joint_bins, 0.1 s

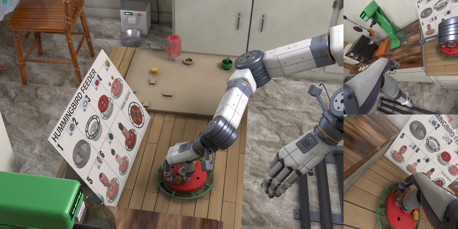R joints 53 35 -64 93 23 -89 82, 623 -221 51, 2 -2 -100, 84 -54 3, 15, tips 15 31 124, 23 61 125, 6 61 125, -10 43 56, -22 42 51. L joints 105 31 -91 126 -113 91 -85, 456 47 273, 0 0 -100, -100 0 0, 96, tips 15 12 123, 21 -106 124, 4 -106 125, -13 -107 122, -28 -104 102. Torso joints 737. Base. Camera 958 630 1099, -26 -70 -66, -94 35 0

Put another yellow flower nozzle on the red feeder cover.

127 128 128 127 127 129 128 1 128 128 128 128 128 128 128 128 128 128 128 128 128 128 128 128 128 128 128 128 128 128 255 128 128 128 128 128 128 128 128 128 128 128 128 128 128 128 128 128 128 128
